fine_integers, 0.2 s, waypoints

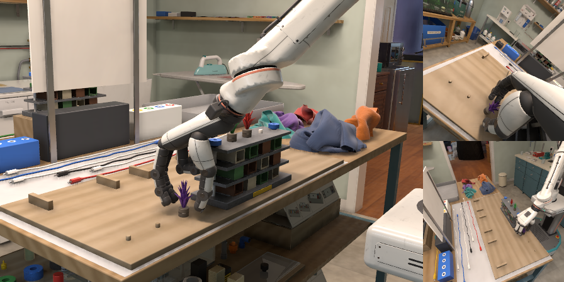R 520 273 899, 0 0 -100, 100 9 0, 50, tips 21 31 177, 34 102 178, 9 102 178, -14 57 94, -30 56 84. Base. Camera -74 975 1233, 59 -78 -23, -79 -61 3
51974,27266,89869,21159,23171,19,5009,2125,3074,17681,3387,10226,17825,873,10200,17817,-1410,5712,9394,-2993,5569,8441,0,0,0

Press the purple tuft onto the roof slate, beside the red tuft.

52036,27299,88729,21152,23152,91,5026,2120,3084,17681,3413,10168,17835,870,10165,17774,-1415,5711,9392,-2948,5575,8455,0,3,1
